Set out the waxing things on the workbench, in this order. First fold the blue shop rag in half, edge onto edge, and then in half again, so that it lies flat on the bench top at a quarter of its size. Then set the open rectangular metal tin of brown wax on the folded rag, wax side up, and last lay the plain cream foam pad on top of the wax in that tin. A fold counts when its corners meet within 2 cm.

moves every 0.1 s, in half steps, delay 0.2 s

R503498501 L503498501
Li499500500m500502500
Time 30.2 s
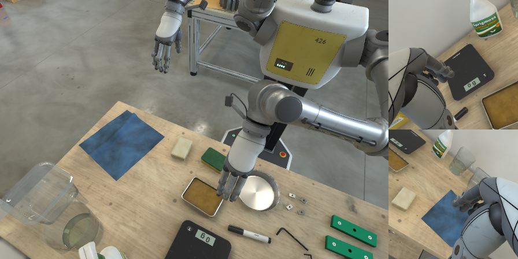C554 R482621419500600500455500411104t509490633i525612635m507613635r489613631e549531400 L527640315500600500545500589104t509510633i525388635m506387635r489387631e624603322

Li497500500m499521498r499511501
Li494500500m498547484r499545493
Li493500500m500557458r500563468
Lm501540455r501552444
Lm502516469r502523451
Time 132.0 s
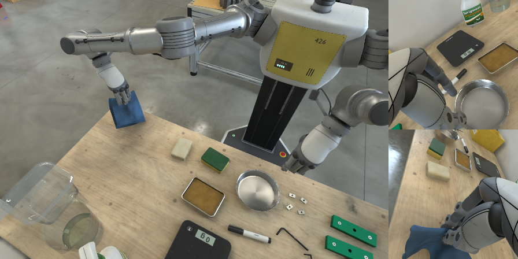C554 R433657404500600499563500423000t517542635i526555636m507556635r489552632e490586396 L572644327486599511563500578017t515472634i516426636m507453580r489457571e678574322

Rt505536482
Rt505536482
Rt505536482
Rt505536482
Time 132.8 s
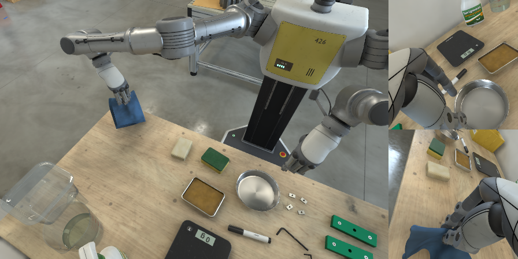C554 R434657404500600499563500422000t517542635i526555636m507556635r489552632e490586396 L572644327486599511563500578017t515472634i516426636m507453580r489457571e678574322

R517508480t505536482
R518510475t505536482
R514514477t505536482
R511520480t505536482
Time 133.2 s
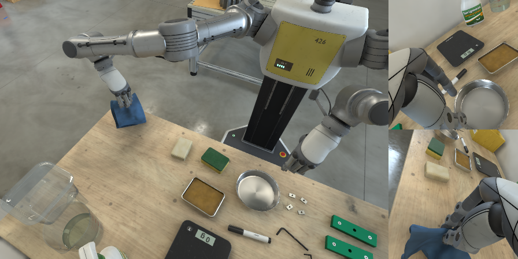C554 R436659399500600500563500422000t517542635i526555636m507556635r489552632e493586393 L572644327486599511563500578017t515472634i516426636m507453580r489457571e678574322

R504526485t505536482
R503528486501500502500t505536482
R509526485508500508500t505536482
R518524481517500514500t505536482
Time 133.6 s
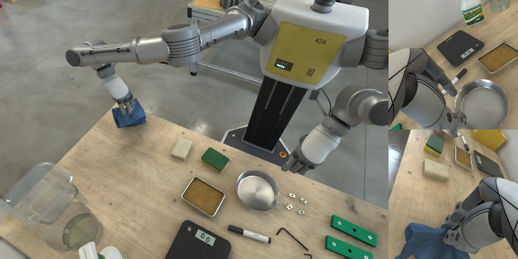C554 R437664396500600500563500422000t517542635i526555636m507556635r489552632e494589391 L572644327486599511563500578017t515472634i516426636m507453580r489457571e678574322

R524526475523500518500t505536482
R528532468527500521500t505536482
R530538468528500525500t505536482e577538447
R530538468530500524500t505536483e582542452
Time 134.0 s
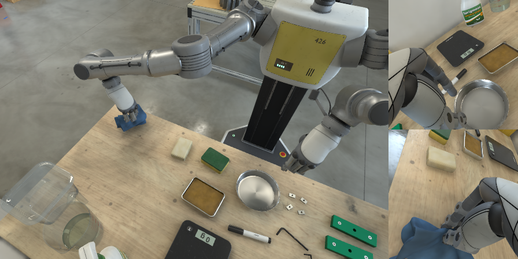C554 R441671391487598515562519424000t517542635i526555636m507556635r489552632e506595382 L572644327486599511563500578017t515472634i516426636m507453580r489457571e678574322

R528536468529500522500t505536483e579546460
R525536472527500521500t505536483
R522530475522500521500t505536482
R518526481518500516500t505536482
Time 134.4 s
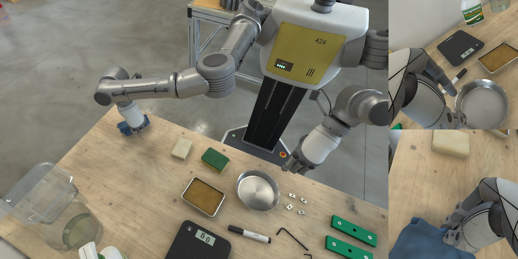C554 R445678385474591532557542429000t517542635i526555636m507556635r489552632e519602375 L572644327486599511563500578017t515472634i516426636m507453580r489457571e678574322

R513518486514500512500t505536482
R509514492509498507500t505536482
R506504498504498505500t505536482
Rt505536482
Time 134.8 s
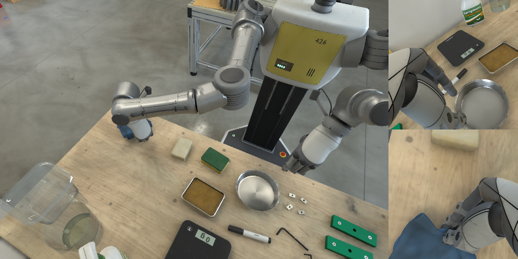C554 R448684382464582544552557436000t517542635i526555636m507556635r489552632e531611370 L572644327486598511563500578017t515472634i516426636m507453580r489457571e678574322

R501498502t505536482
Rt505536482
Rt505536482
Rt505536482
R499498503t505536482
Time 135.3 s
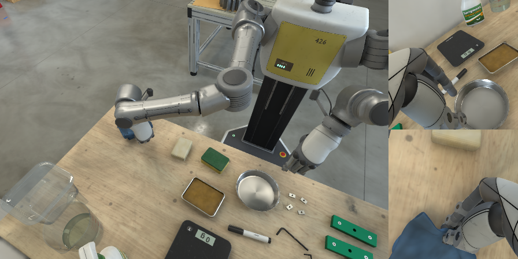C554 R448684381463582544552557436000t517542635i526555636m507556635r489552632e532611370 L572644327486598511563500578017t515472634i516426636m507453580r489457571e678574322

R497498503t505536482
Rt505536482
Rt505536482
Rt505536482
Rt505536482
R496490511t505536482
R488476518t505536482
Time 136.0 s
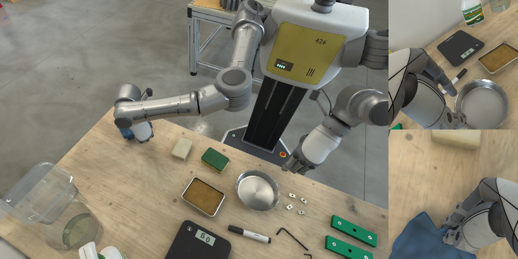C554 R448684382463582544552557436000t517542635i526555636m507556635r489552632e532611370 L572644327486598511563500578017t515472634i516426636m507453580r489457571e678574322

R478460529t505536482
R470450537t505536482
R465442541t505536482e461470510
R462436544t505536482e454466515
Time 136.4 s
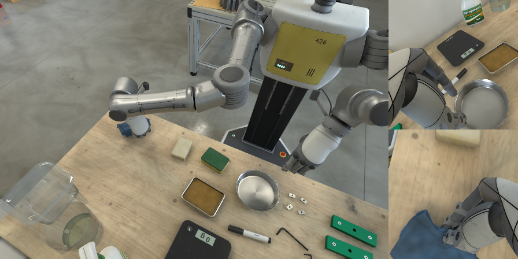C554 R443677387463582544552557436000t517542635i526555636m507556635r489552632e528608371 L572644327486598511563500578017t515472634i516426636m507453580r489457571e678574322

R462430544t505536482e455462517
R464430544t505536482e458464518
R468434538t505536482
R474444531t505536482
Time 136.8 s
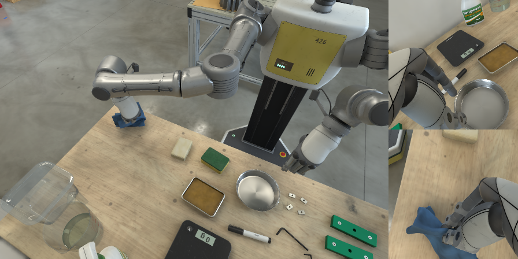C554 R436664394463582543552557436000t517542635i526555636m507556635r489552632e521601373 L572644327486598511563500578017t515472634i516426636m507453580r489457571e678574322

R481456521t505536482
R487468516t505536482
R494482511t505536482
Rt505536482
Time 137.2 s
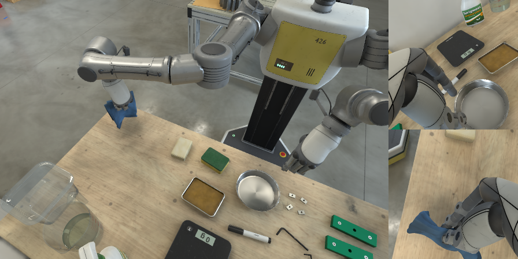C554 R431653400463582544552557436000t517542635i526555636m507556635r489552632e514594377 L572644327486598511563500578017t515472634i516426636m507453580r489457571e678574322

Rt505536482
R503498501t505536482
Rt505536482
Rt505536482
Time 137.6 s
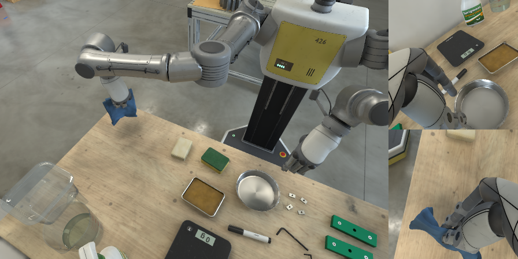C554 R430653401463582544552557436000t517542635i526555636m507556635r489552632e514594377 L572644327486598511563500578017t515472634i516426636m507453580r489457571e678574322

Rt505536482
R502498499t505536482
Rt505536482
R503496501t505536482
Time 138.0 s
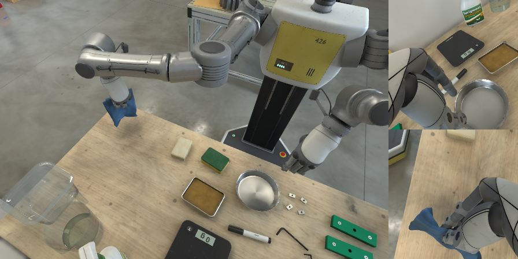C554 R430653401463582544552557436000t517542635i526555636m507556635r489552632e514594377 L572644327486598511563500578017t515472634i516426636m507453580r489457571e678574322

Rt505536482
Rt505536482
Rt505536482
Rt505536482
